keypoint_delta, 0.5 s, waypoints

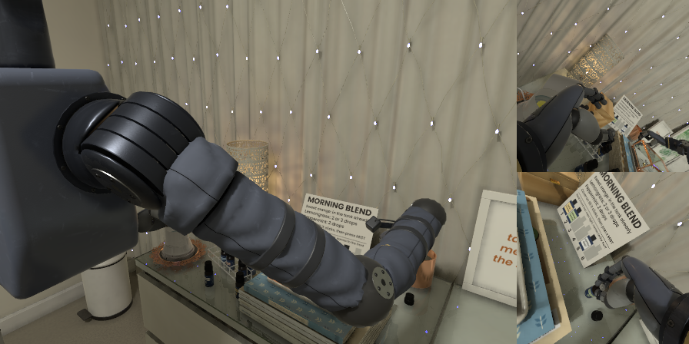R 329 472 712, 1 100 0, -2 0 100, 5, tips 15 36 124, 24 55 126, 6 59 126, -10 42 57, -21 41 51. L -197 366 822, 99 5 -16, -16 1 -99, 50, tips 15 -15 125, 24 -79 126, 6 -79 126, -10 -40 66, -21 -39 60. Base. Camera 545, 0 28 96, 100 1 0

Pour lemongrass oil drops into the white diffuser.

R473439505501499506501499495t501513496i499495498m499492497r500501499l500500500 L506502498500500495501500504t500500500i500501500m500500500r500500499l500500500 B500500500
